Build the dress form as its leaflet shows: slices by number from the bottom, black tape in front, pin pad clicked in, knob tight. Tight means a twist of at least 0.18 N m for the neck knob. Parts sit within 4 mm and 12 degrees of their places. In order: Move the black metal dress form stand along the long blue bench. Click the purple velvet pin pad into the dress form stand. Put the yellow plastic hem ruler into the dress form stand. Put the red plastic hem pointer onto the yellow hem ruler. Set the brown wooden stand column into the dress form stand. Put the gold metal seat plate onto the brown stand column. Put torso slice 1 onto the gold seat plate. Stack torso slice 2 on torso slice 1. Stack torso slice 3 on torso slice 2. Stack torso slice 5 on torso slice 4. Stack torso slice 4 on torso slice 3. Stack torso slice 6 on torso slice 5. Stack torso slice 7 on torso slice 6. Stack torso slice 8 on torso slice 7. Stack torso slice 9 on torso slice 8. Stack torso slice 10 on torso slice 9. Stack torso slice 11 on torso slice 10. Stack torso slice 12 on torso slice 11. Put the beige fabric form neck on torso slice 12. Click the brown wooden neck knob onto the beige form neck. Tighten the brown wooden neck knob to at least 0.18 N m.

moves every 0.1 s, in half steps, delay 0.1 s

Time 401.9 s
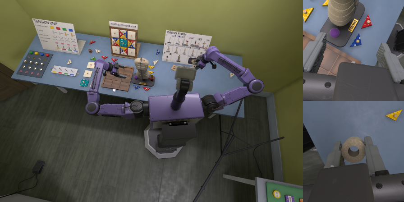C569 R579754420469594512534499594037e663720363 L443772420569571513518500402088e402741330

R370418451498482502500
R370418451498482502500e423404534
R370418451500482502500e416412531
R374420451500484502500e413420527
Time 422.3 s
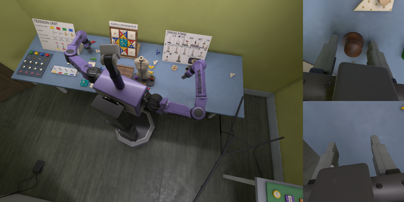C569 R567774415474594522564500577057e573737321 L332829522500600500527500404051e338749442

L498498500500500500460
L498500500500500500460
L500500500500500500460
L500500500500500500490
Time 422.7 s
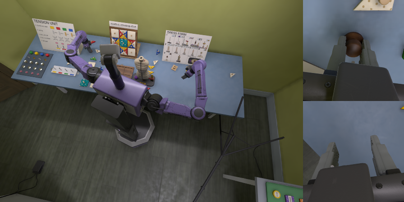C569 R567774415474594522564500577057e573737321 L332829522500600500527500404026e338749442

L500496500500500500490
L500476500500500500490
L500454500
L502438500
L502434500
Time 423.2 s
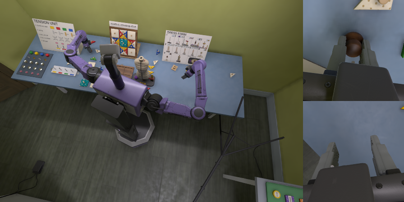C569 R567774415474594522564500577057e573737321 L332828522500600500527500404026e337748442

L502450500
hold
hold
L500498500
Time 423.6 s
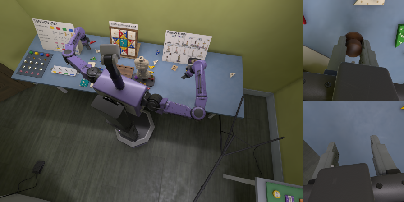C569 R567774415474594522564500577057e573737321 L332819522500600500527500404026e336746440

hold
hold
L525484483500496500500
L549466466500492500500
L578448445500488500500
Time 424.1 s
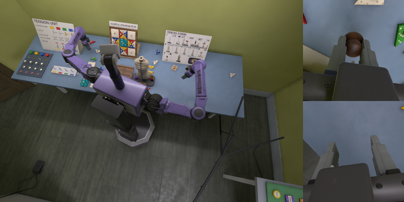C569 R567774415474594522564500577057e573737321 L332818522500600500527500404026e335746440

L597436432500486500500
L607432424498484500500
L613430425498482498500
L613428425498482498500
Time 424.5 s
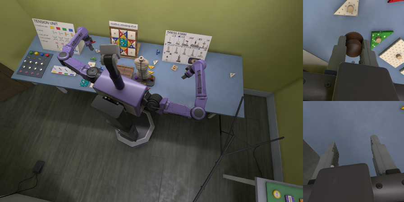C569 R567774415474594522564500577057e573737321 L346810513499600501533501406026e330743431

L613428425498482498500
L611428423498482500500
L611428421498482500500
L611428421498482500500
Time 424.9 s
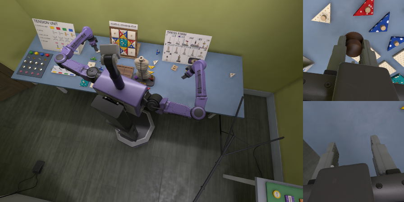C569 R567774415474594522564500577057e573737321 L363799502500600501542501409026e327742426

L613428423498482500500
L613428425498482500500
L613428425498482500500
L613428425498480500500
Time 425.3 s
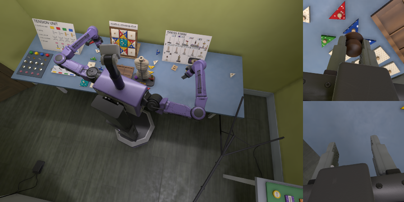C569 R567774415474594522564500577057e573737321 L380788491499600501551501414026e327741426

L613428423498482500500
L613430423498482500500
L611428423498482500500
L611428425498482498500e551488572
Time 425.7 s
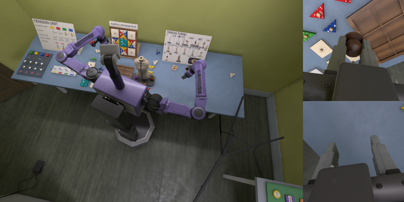C569 R567774415474594522564500577057e573737321 L398777480499600500559501419026e331740433

L611428425500482498500
L613430423500482500500
L615428423500482500500
L615428423498482500500
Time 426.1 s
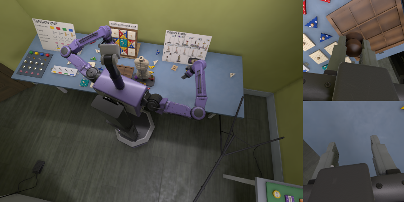C569 R567774415474594522564500577057e573737321 L412768470500600500565500424026e339738444

L613428423498482500500e601440568
L613428421498482498500e608434559
L613428421500482498500e612424547
L613428423500482498500e617420535
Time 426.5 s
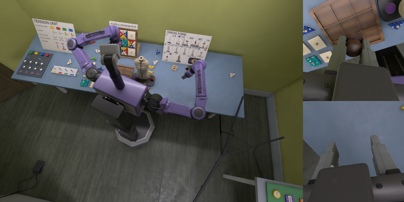C569 R567774415474594522564500577057e573737321 L432756457499600500573501432026e354729455

L613426423500480500500e619414523
L613426425498480500500e622414509
L613426423498482498500e622414497
L613428423500482498500e621418485
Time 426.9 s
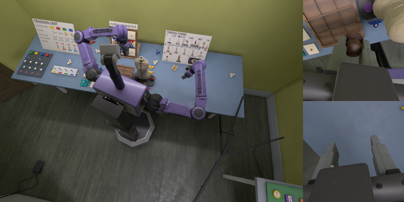C569 R567774415474594522564500577057e573737321 L449744446499600500580501439026e372717460

L613432423500482498500e619422475
L609442434500484498500e613434469
L604460454500486498500e603452470
L585490488500490498500e579484485
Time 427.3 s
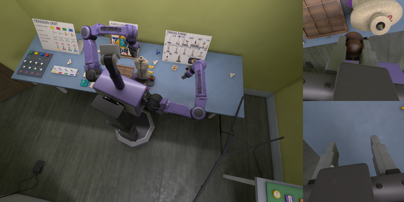C569 R567774415474594522564500577057e573737321 L466734435499600500585501447026e390704457

L561516517e554510502
L537524526
L517518521498498498500
hold
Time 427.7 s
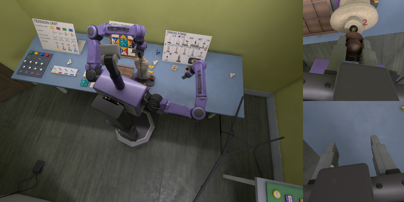C569 R567774415474594522564500577057e573737321 L478734435499600500587501451026e400703456

hold
hold
hold
L496514502
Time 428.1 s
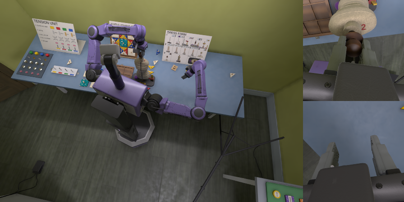C569 R567774415474594522564500577057e573737321 L478735436500600499587500451026e401704457

L494528502502500500500
L494536500
L496536498
L498526498
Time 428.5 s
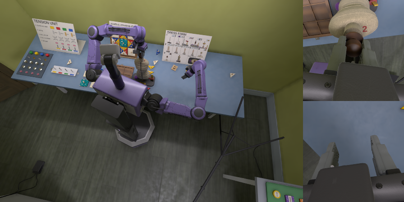C569 R567774415474594522564500577057e573737321 L478737436500600500587500451026e400705458

hold
hold
hold
hold
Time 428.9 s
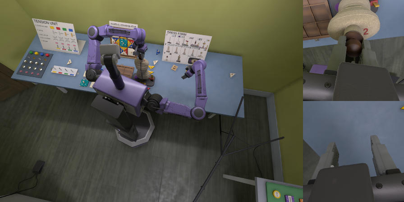C569 R567774415474594522564500577057e573737321 L478741436500600500587500451026e400706458

L500502500500544500500e509528512
L500502500500588500500
L498502500500628500500e527566527
L498502500498644500500
L498502500498650500500e521546517
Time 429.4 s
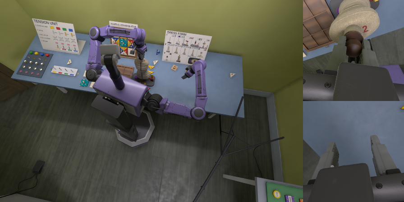C569 R567774415474594522564500577057e573737321 L478741436500600501567501426026e402711460

L498502498498652500500e512528510
L498502498500654500500e504512504
L498504498500654500500e502506502
L498504498500654500500e500504502
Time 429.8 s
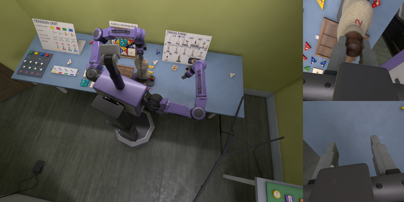C569 R567774415474594522564500577057e573737321 L478741436500600500495500400026e404717463

L498504498500652500500e500504502
L498504498498652500500e502506502
L498504498500652500500e500502500
L498504498500652500500e500502500
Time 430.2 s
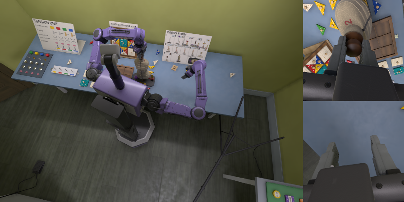C569 R567774415474594522564500577057e573737321 L478741436500600500425501434026e404717463

L498504498500652500500e502502500
L498504498500654502500e502506502
L498504498500654502500e502504502
L498504498500654500500e502502500
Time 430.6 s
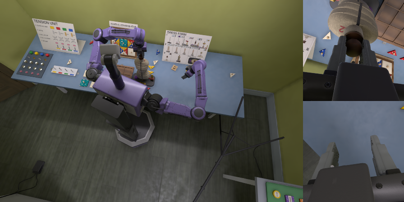C569 R567774415474594522564500577057e573737321 L478741436501600500400501508026e404717463

L498504498500652500500e500502500
L498504498500652500500e498498500
L498504498500652502500e500500500
L498504498500652500500e502502500
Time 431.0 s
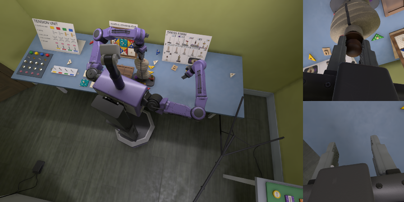C569 R567774415474594522564500577057e573737321 L478741436500600500429500570026e404717463

L498504500500654500500e502502500
L498504500500654500500e502502500
L498504500500654500500e504506502
L498504500500652500500
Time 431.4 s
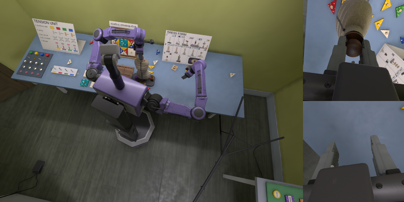C569 R567774415474594522564500577057e573737321 L478741436500600500511500599026e404717463

L498504500500652500500
L498504500500652500500
L498504500500646500500
L498504500500608500500
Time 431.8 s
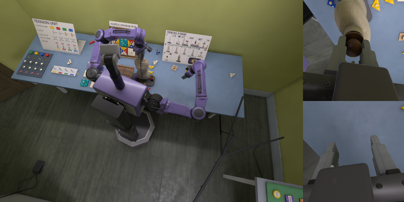C569 R567774415474594522564500577057e573737321 L478741436500600500579500562026e407721464

L498504500500566500500
hold
hold
hold
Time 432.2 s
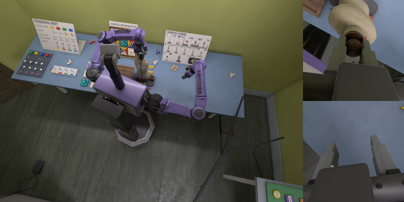C569 R567774415474594522564500577057e573737321 L478741436500600500598500520026e409725464

hold
L498504500500500500519
hold
hold
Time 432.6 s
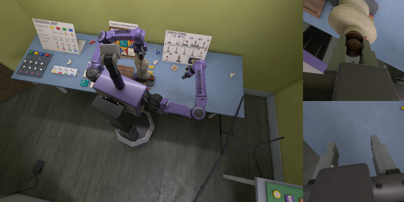C569 R567774415474594522564500577057e573737321 L478741436500600500598500518026e409725464

hold
L500500500500492500500
L500500500500454500500
L500500500500408500500
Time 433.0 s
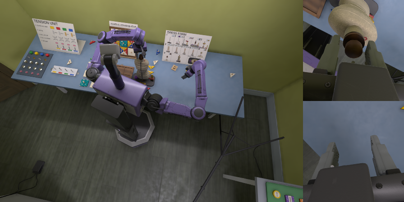C569 R567774415474594522564500577057e573737321 L477741436500600500598500519045e409725464

L498500500500370500500e476458493
L500498498500352500500
L500498498500346498500
L500498500500344498500
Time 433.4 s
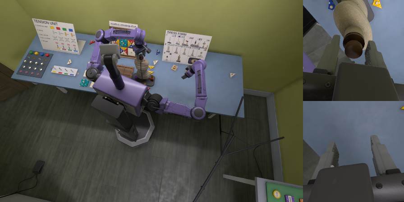C569 R567774415474594522564500577057e573737321 L477742436499600500574501567045e406720463

L500500500500342498500e465434477
L500500500500342500500
L500500500500342500500e471434469
L500498500500344500500
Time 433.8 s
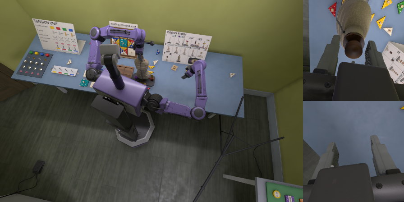C569 R567774415474594522564500577057e573737321 L477742435500600500510500599045e401710460

L500498500500344500500
R500500500 L500498500500344500500e474434455
L500498500502342500500
L500498502502342500500e480438447
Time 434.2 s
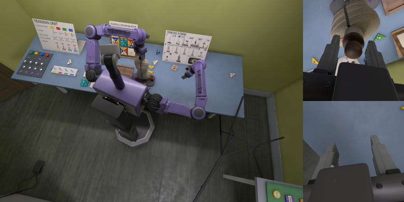C569 R567774415474594522564500577057e573737321 L477742435499600499426500567045e397699454

L500498502502342500500
L500498500500344498500
L500500500500344498500e489442435
L500500500500344500500
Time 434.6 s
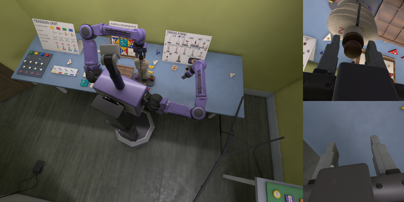C569 R567774415474594522564500577057e573737321 L478741435500600500400500501045e394689445

L498500500500342500500
L500498502500342500500e501452428
L500498502500342500500e500466446
L500498502500342500500e501486476
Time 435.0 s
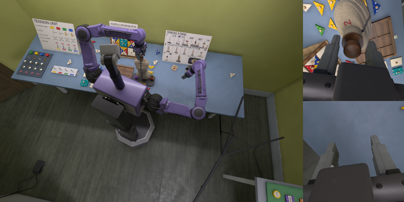C569 R567774415474594522564500577057e573737321 L478742435500600500440500420045e394681434

L500498502500342500500e500496492
L498500502500342500500e500500498
L498500500500344500500e500498498
L498500500500344500500e500500500
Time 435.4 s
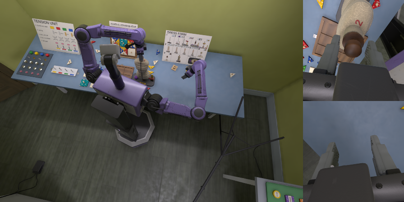C569 R567774415474594522564500577057e573737321 L478741436500600500519500402045e394679431

L500500498500342500500e502500500
L500500500500342500500e502500498
L500500500500342500500e502498496
L500500500500342500500e500500500
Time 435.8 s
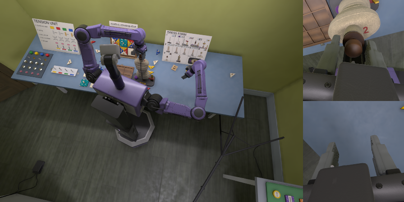C569 R567774415474594522564500577057e573737321 L478741435500600500585500448045e394679430

L500500500500342500500e500498496
L500500500500350500500e503488478
L500500500500388500500
L502500500
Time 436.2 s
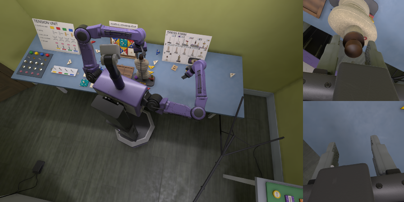C569 R567774415474594522564500577057e573737321 L478741436500600500596500528045e394678430

hold
hold
hold
L500500502500500500460
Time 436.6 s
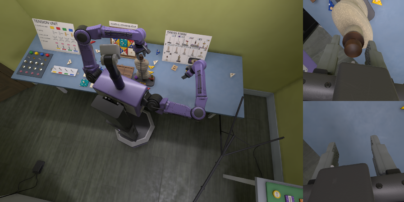C569 R567774415474594522564500577057e573737321 L478741435499600500584500554045e395676426

L500500500500500500460
L500498500500500500460
L500500500500500500490
L500500500500506500490
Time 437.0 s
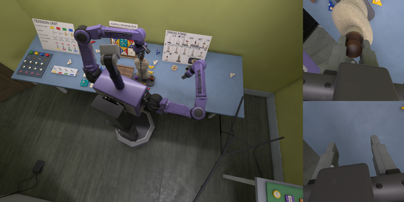C569 R567774415474594522564500577057e573737321 L478741436500600500584500554026e395676426

L500500500500544500490
L500500500500590500500e494528552
L500500500500628500500
L500500500498646500500e495552582
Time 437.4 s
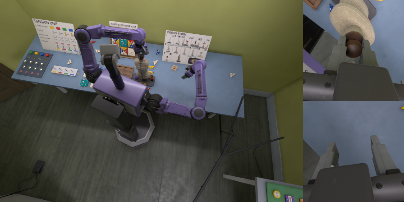C569 R567774415474594522564500577057e573737321 L478741436499600500592500539026e395678429

L500500500498652500500
L502500498498654500500e503560578
L502500500498654500500
L502500500500656500500e511564569
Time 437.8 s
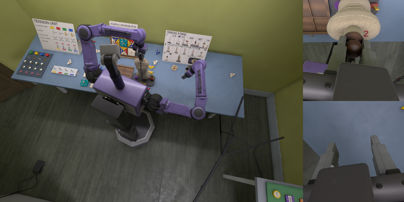C569 R567774415474594522564500577057e573737321 L478741436500600501589501454026e394685440

L502500500500656500500
L502500500500656500500e515568561
L502500500498654500500
L502500500498654500500e522570551
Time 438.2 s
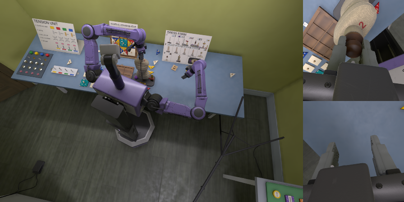C569 R567774415474594522564500577057e573737321 L478741436500600501536501407026e396695450

L502500498498654500500
L502500498498656500500e526574543
L502500498498656500500
L502500498498656498500e533574533
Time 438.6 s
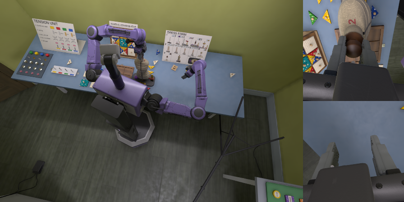C569 R567774415474594522564500577057e573737321 L478742436499600500448500415026e399705457

L502500498498654498500
L502500498498654498500
L502500498500656500500e521542513
L502500498500656500500e512522506
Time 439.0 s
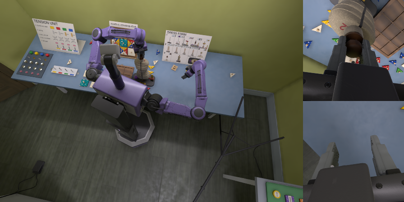C569 R567774415474594522564500577057e573737321 L478742436500600500402500480026e403715462

L500500498500656500500e506510502
L500500498500656500500e500500500
L500500498500656500500e500500500
L500500498500656500500e498498500
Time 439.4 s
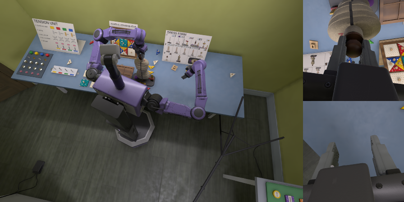C569 R567774415474594522564500577057e573737321 L478742436500600500419500558026e405718463

L500500498500656500500e500502502
L500500498500656500500e500504502
L500500498500656500500e502506502
L500500498500656500500e500500500
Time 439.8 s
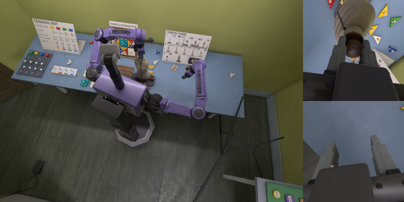C569 R567774415474594522564500577057e573737321 L478742436500600500487500599026e405718463

L500502500500656500500e504510502
L500502500500656500500
L500502500500654500500
L500502500500648500500
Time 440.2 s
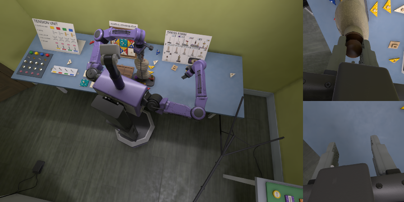C569 R567774415474594522564500577057e573737321 L478742436500600500564500577026e405719463

L500502500500610500500
hold
hold
hold
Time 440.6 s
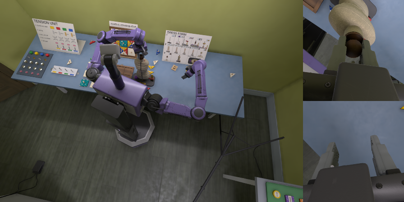C569 R567774415474594522564500577057e573737321 L478742436500600501595500531026e409724464

hold
hold
L500502500498500500519
hold
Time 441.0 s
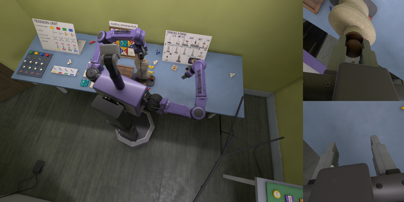C569 R567774415474594522564500577057e573737321 L478742436500600501596500529027e409725464

L500500500
hold
L500498500500492500500
L500500500500456500500
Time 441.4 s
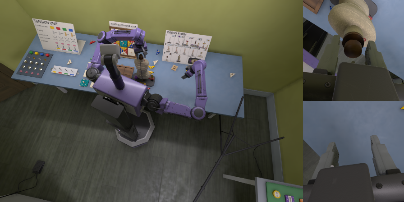C569 R567774415474594522564500577057e573737321 L478742436500600500596500528045e409725464

L500500500502414500500e486472495
L500500500500380500500
L500500500500364500500
L500498500500356500500
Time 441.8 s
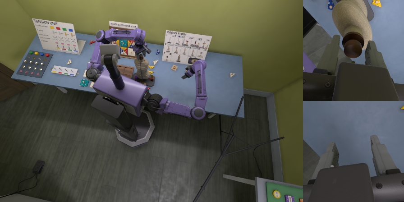C569 R567774415474594522564500577057e573737321 L478742435500600500576500565045e407722464

L498498500500354500500e469440483
L500498500500354500500
L500498500500354498500
L500500500500354498500
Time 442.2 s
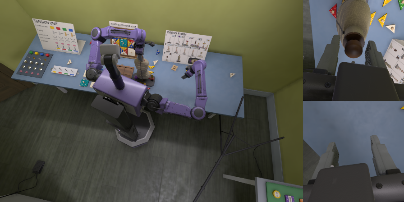C569 R567774415474594522564500577057e573737321 L478742435499600500509500600045e403713461

L500500500500354500500e471436467
L500500502500356500500
L500498502500356500500e478440461
L500498502502354500500
